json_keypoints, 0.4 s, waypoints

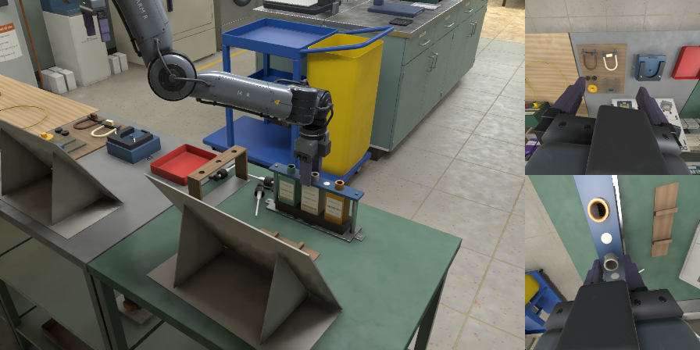R 377 -491 134, 1 0 -100, -98 -20 -1, 39. L 263 381 358, 0 0 -100, 0 -100 0, 94. Base. Camera -417 -1161 782, 58 62 -53, 73 -69 -1
{"right": {"points": [376.4, -490.8, 253.9, 406.3, -484.7, 134.1, 348.0, -496.4, 133.7]}, "left": {"points": [263.3, 381.0, 478.2, 263.3, 324.0, 358.2, 263.3, 438.0, 358.2]}, "base": [0.0, 0.0, 0.000]}

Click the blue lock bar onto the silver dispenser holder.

{"right": {"points": [376.6, -491.5, 254.6, 414.3, -483.8, 134.8, 340.4, -498.6, 134.3]}, "left": {"points": [263.6, 381.0, 478.1, 263.6, 324.0, 358.2, 263.6, 438.0, 358.1]}, "base": [0.1, 0.0, 0.000]}
